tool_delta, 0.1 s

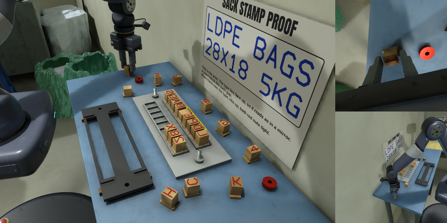R -148 425 874, 0 100 -1, 77 0 -63, 36. Camera 460, 0 59 81, 100 1 0

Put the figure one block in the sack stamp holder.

R500500507500501500478
